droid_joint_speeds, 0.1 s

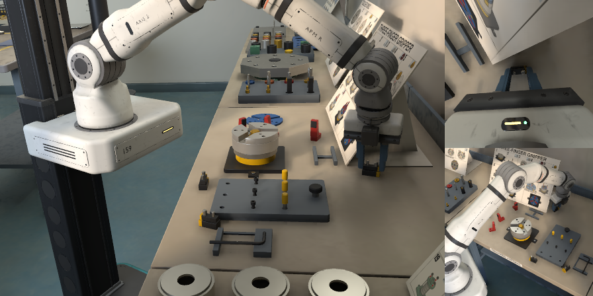R joints -9 55 70 16 55 -99, 719 156 29, -3 22 -97, 99 15 1, 33. Torso joints 524. Base. Camera 981 -771 468, -53 75 -39, 83 56 -5

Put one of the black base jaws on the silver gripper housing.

[-0.01, -0.11, -0.01, -0.03, 0.14, -0.03, 0.80, 0.001, 0.000, 0.000, 0.00]
